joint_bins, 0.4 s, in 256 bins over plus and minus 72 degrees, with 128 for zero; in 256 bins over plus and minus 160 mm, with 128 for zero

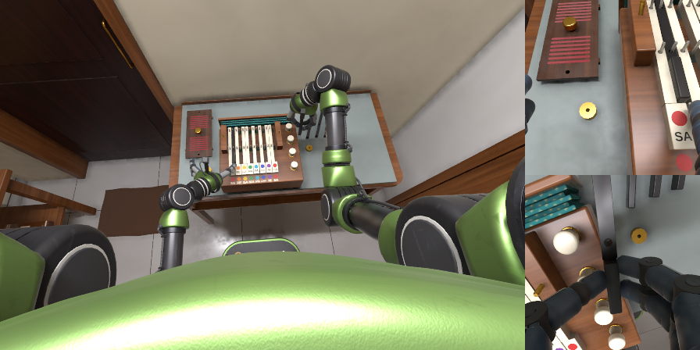R joints 2 15 95 35 -99 111, 564 -185 183, -1 -8 -100, -24 -97 8, 6, tips 0 -12 143, 12 11 146, -12 11 146. L joints -1 -29 120 48 -58 50, 439 148 149, 76 0 -64, -9 -99 -11, 126, tips 0 75 146, 12 -74 146, -12 -74 146. Torso joints 718. Base. Camera 89 -4 918, 36 -3 -93, -8 -100 0

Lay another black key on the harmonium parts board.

143 137 106 128 133 114 0 128 128 128 128 128 128 128 128 128 128 128 128 128 128 128 255 128 128 128 128 128 128 128 128 128 128 128 128 128
